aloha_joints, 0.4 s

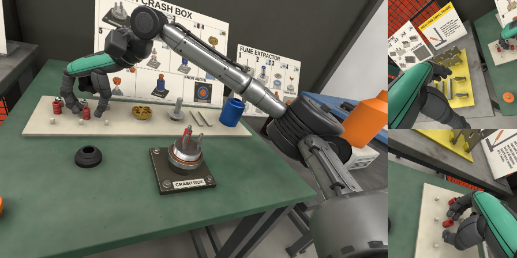R joints 120 52 -80 93 98 -67 -6, 642 -158 32, 0 0 -100, 68 74 0, 26, tips 15 26 124, 23 68 125, 6 68 125, -10 40 66, -22 39 60. L joints 149 33 -63 99 92 -115 66, 469 83 285, 0 0 -100, -100 0 0, 96, tips 15 12 123, 21 -106 124, 4 -106 125, -13 -107 122, -28 -104 102. Torso joints 58. Base. Head -42 14. Camera 256 -62 265, 56 -65 -52, -61 -74 27
[2.596, 0.572, -1.105, 1.725, 1.605, -2.014, 1.153, 1.00, 0.015, 0.012, 0.123, 0.021, -0.106, 0.124, 0.004, -0.106, 0.125, -0.013, -0.107, 0.122, -0.028, -0.104, 0.102, 2.086, 0.912, -1.392, 1.625, 1.710, -1.178, -0.105, 0.27, 0.015, 0.026, 0.124, 0.023, 0.068, 0.125, 0.006, 0.068, 0.125, -0.010, 0.040, 0.066, -0.022, 0.039, 0.060, 0.058, 0.000, 0.000, 0.000, -0.732, 0.243]

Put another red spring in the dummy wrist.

[2.596, 0.571, -1.105, 1.725, 1.605, -2.014, 1.153, 1.00, 0.015, 0.012, 0.123, 0.021, -0.106, 0.124, 0.004, -0.106, 0.125, -0.013, -0.107, 0.122, -0.028, -0.104, 0.102, 2.086, 0.912, -1.392, 1.625, 1.711, -1.178, -0.105, 0.15, 0.015, 0.032, 0.124, 0.023, 0.060, 0.125, 0.006, 0.061, 0.125, -0.010, 0.041, 0.065, -0.022, 0.039, 0.060, 0.058, 0.000, 0.000, 0.000, -0.732, 0.243]
